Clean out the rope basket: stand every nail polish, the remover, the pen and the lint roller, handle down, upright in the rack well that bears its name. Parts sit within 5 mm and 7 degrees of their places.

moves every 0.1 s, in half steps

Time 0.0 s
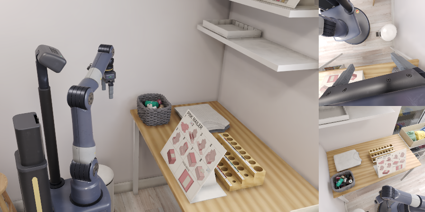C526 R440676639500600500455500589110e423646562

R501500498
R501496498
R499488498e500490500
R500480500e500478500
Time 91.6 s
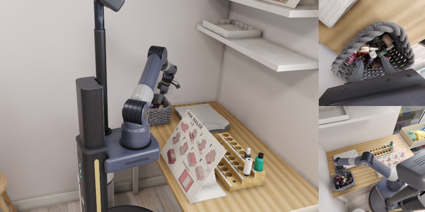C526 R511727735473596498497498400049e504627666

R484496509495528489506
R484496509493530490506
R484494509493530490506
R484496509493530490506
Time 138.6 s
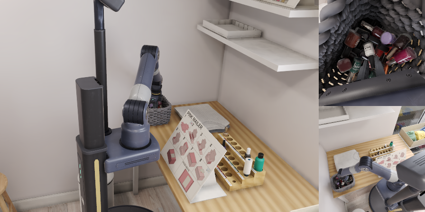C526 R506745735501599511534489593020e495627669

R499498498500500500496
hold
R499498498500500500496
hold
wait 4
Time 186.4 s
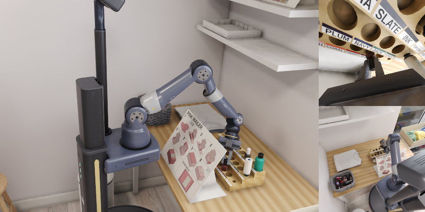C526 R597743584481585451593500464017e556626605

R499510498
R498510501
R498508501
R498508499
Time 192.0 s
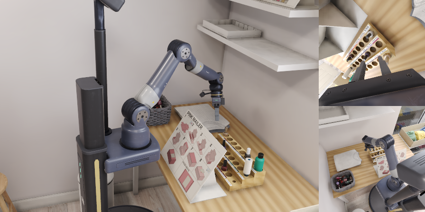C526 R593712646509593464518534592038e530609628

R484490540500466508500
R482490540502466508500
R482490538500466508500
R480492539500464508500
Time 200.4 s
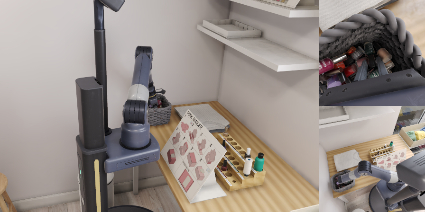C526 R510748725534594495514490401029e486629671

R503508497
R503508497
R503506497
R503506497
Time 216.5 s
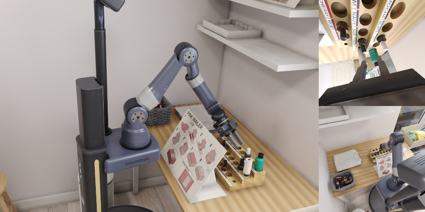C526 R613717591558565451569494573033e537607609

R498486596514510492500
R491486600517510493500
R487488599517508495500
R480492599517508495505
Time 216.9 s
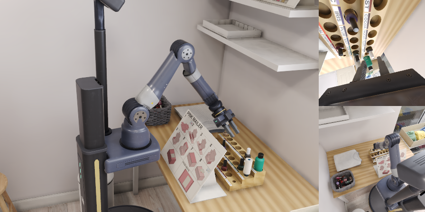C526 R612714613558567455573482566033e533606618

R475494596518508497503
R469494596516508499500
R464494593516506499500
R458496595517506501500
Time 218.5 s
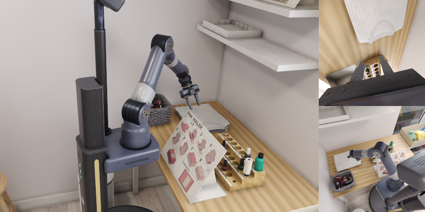C526 R567713687541589479586471542045e509607644

R418508563508502514500
R416508561508500514500
R415510558508500514500
R410514557507500517500
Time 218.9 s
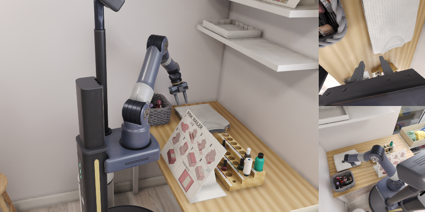C526 R546716703531594485589477539045e503609650

R411518552505500517500
R410518549504500515500
R407516545504500515500
R408514541502498516500
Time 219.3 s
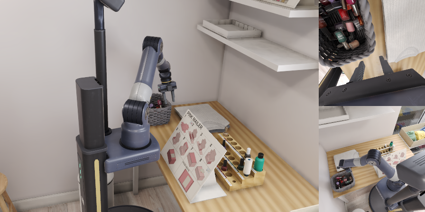C526 R526720714519597487591487539045e497612656

R407514539502498516500
R410518534502498516500
R414520527502500514500
R433526519501500510500
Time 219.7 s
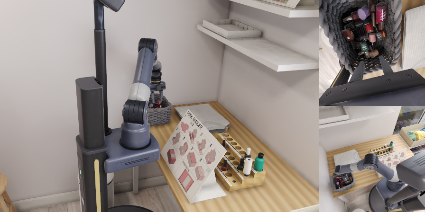C526 R506724722509599489592497540045e491616661

R457534510500498508500
R478538504
R494536502
R500528500
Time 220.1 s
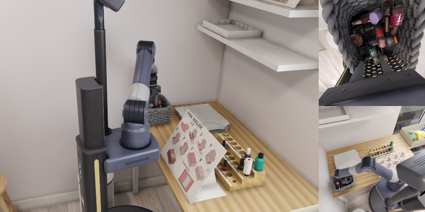C526 R500732724505599488591500541045e489621665

R501516498
R501506498
hold
hold
hold
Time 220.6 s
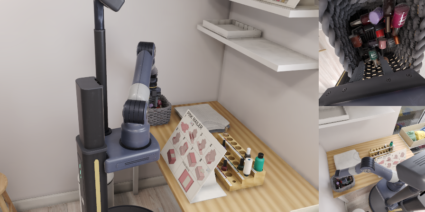C526 R500734724505599489591500541045e489622666

hold
hold
R501498498
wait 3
R501500498
R501504498501502502500
R499506498501502504503
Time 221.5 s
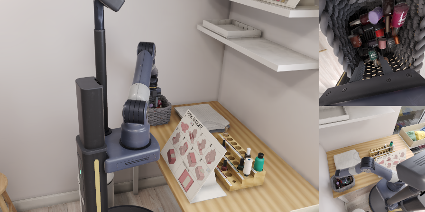C526 R500735724504599489592501540046e490622666

R499508498501500504500
R501510498502500506496
R501510498502502506494
R501510498502502506500
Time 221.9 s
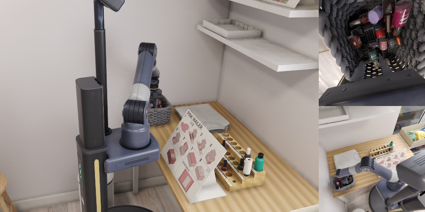C526 R500737724500599490592504539042e491623667

R499510498501500504500
R501508498501500504500
R499508498502500506500
R501510498500502506500
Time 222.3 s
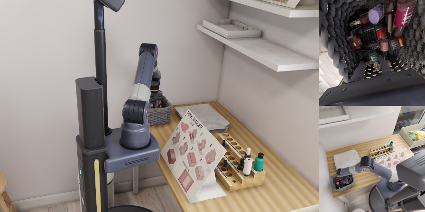C526 R500739724497599490592507539042e493624667

R502510499499502504500
R500508500501500504500
R499510498502500506500
R501510496502500506503
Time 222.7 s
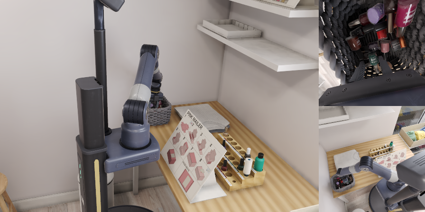C526 R501742724492599490592511538042e494626668

R501510498501502504500
R501510498501502504496
R499510498
R499510498501500502500
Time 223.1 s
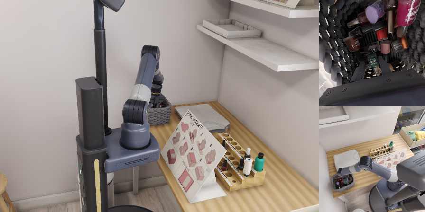C526 R501745724490599491592513538041e495627669

R499510498
R499510498501500502500
R499508496
R499508496
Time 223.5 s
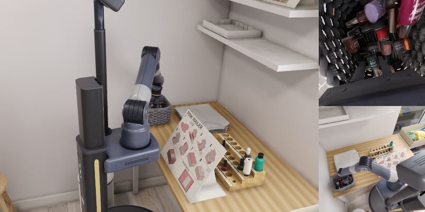C526 R501747724489599491592514538041e496629670

R499510498
R498510499
R499498498
hold
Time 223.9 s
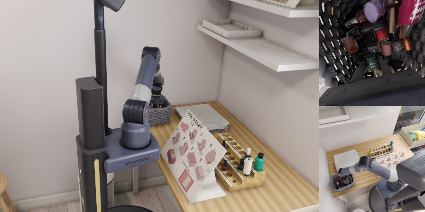C526 R501747724489599491592514538041e496630670

hold
hold
hold
R499498498
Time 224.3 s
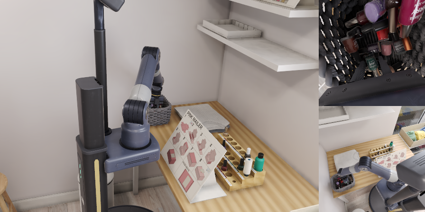C526 R501748724489599491592514538041e496629670

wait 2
R499500498
R499504498
R499506496
R499506496
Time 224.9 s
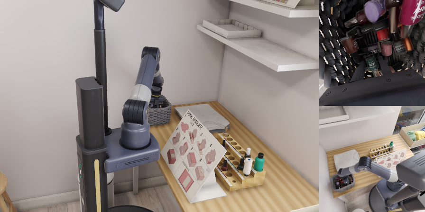C526 R501748724489599491592514538041e496630670

R496508495
R497508497
R499504498
R499502498
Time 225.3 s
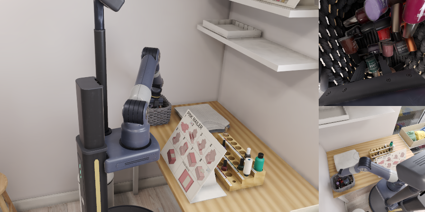C526 R500750723489599491592514538041e496631671

hold
hold
hold
R501498498500500500495
hold
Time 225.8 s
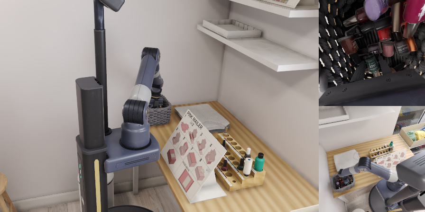C526 R500750723489599491592514538037e496631671

R499498498500500500495
hold
R499498498500500500495
hold
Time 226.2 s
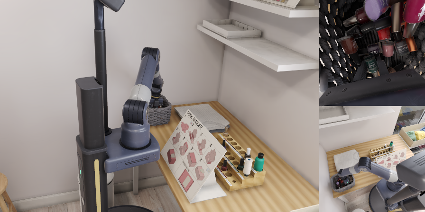C526 R500750723489599491592514538031e496631671

hold
hold
R499498498500500500495
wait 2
R499496498
R500494500
R501486502
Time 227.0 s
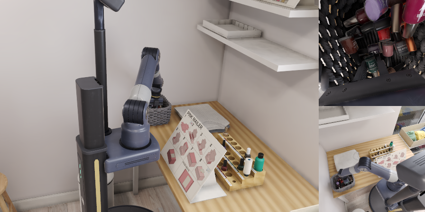C526 R500750724489599491592514538031e496631671

R499478502
R499464502
R497448505
R497434505
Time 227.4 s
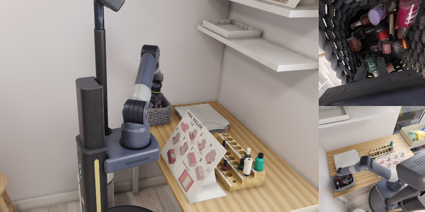C526 R500741725489599491592514538031e495627669

R499426504
R501426502500498500500
R501430498502496501500
R503440489504490501500
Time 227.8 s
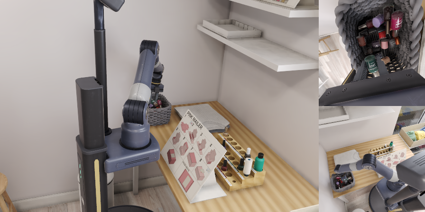C526 R500725725489599492591514540031e494619663

R505450480505484503500
R506464469507476504500
R510472462509472504500
R510478456511470503500
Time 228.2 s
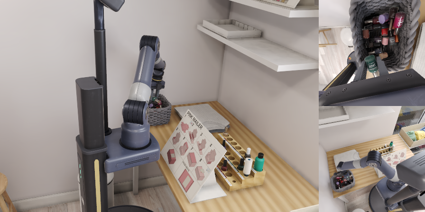C526 R502718718488599496581512557031e494611655

R509482452511468503500
R510484447511466501500
R510486447511466501500
R508490448511468501500
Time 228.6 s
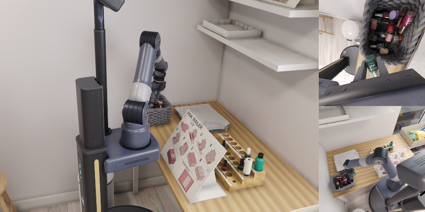C526 R504715707487599501564508577031e495603645

R506496448510468499500
R506508448510468497500
R507524450508470498500
R507540452506470498500
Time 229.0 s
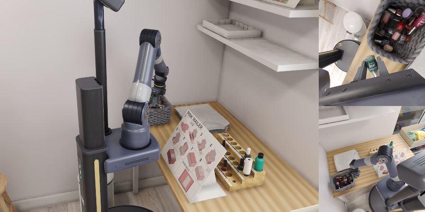C526 R505718698487599505546502589031e495599638

R508552454504472499500
R508566454502474499500
R508576454501474498500
R507578450499474498500
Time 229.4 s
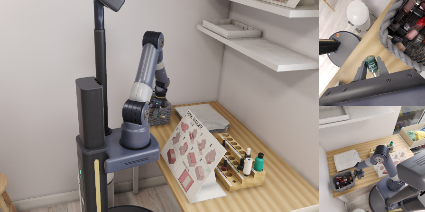C526 R507734687487599504524499597031e499602643

R504576449499476498500
R503566460499482498500
R502556472499488498500
R501544483499494498500
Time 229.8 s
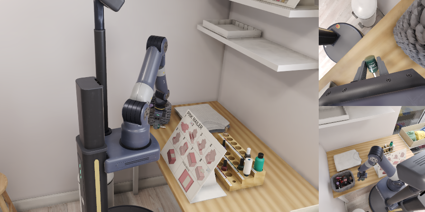C526 R507749679488599501512500599031e504610651

R502532491
R501520498
R500510500
R499504498
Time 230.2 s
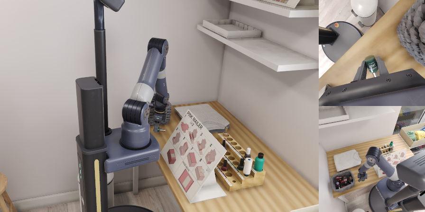C526 R507753679488599501512500599031e505614655

hold
hold
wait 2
R499498498500498500500
R499500498
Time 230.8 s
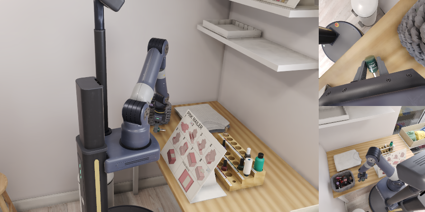C526 R507753679488599501511500599031e505614655

R501504498
R501506498
R501508498
R499508498
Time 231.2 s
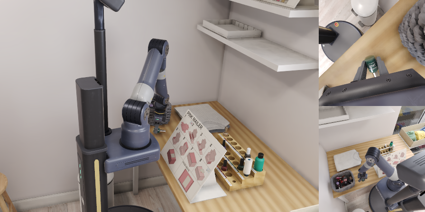C526 R508755679488599501511500599031e506615656

R499510498
R499508498
R501508498
R501508498
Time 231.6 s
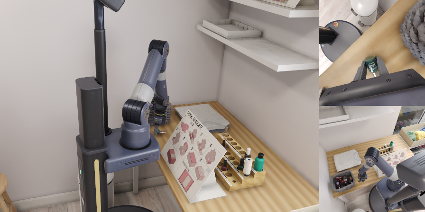C526 R508757679488599501511500599031e506617657

R499508498
R499504498
R499498498
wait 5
R501498498500500500514
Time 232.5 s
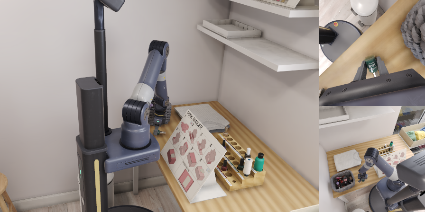C526 R507758679488599501511500599031e506617658

R501498498500500500510
hold
hold
hold
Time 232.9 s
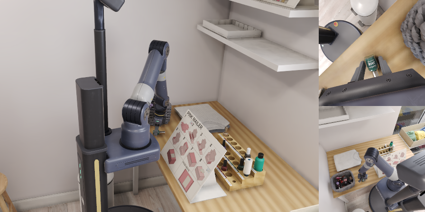C526 R508758679488599501511500599041e506617658

R499496498
R499492498
R499482498
R501472498
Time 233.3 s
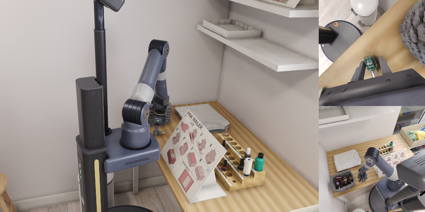C526 R508756679488599501511500599041e506616657

R503466497501500502500
R503464497501500504500
R506470498500500508500
R508480498502500514500
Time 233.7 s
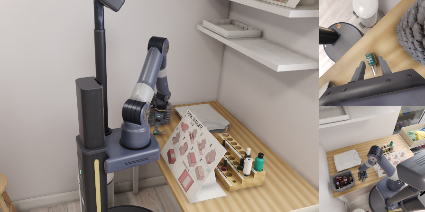C526 R508749679485599501511500599041e506611651

R510486497504500520500
R512490497503500526500
R515494496502500530500
R519496495502500535500
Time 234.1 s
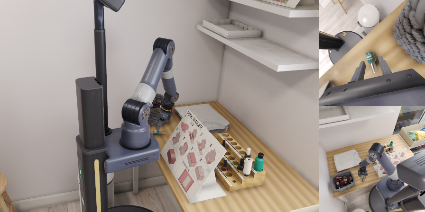C526 R511746678467594503511500599041e514613649

R519498495502500537500
R520498496504502536500
R520498496504502536500
R520500496507500538500
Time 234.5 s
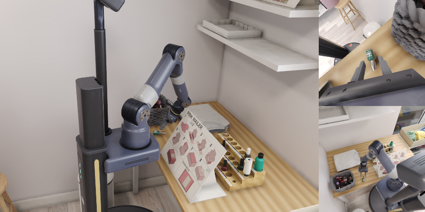C526 R515746678443582506512501599041e527621648

R522502496507500538500
R524504495506500536500
R522506496505500534500
R518506497504500530500
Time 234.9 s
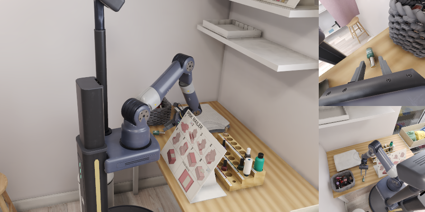C526 R520747677423563509511500599041e540633648

R512506497504500522500
R507504496502500514500
R503500497
hold
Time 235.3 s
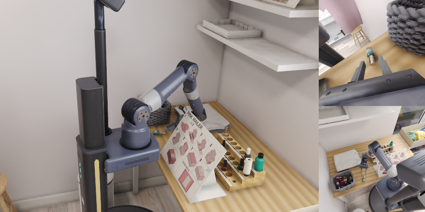C526 R523748677416553510511500599041e545640648

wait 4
R498500499
hold
hold
R499498498500500500503
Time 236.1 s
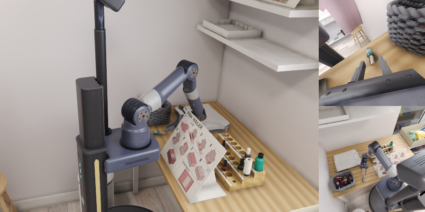C526 R522748677416553510511500599041e544640648

R498500499
R496502499500500500495
R493504498
R493506496
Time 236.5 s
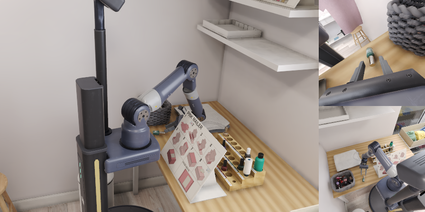C526 R521749677416553510511500599044e544641648

R491508496500498500500
R491508498
R491506498
R493506498502498499495
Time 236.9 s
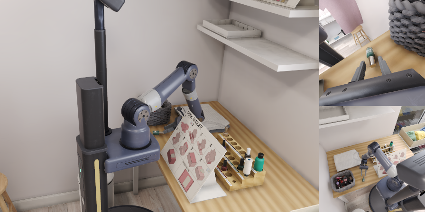C526 R520751677416553509510500599035e544642649

R493506496
R491508496
R491508498
R491506498500498500500
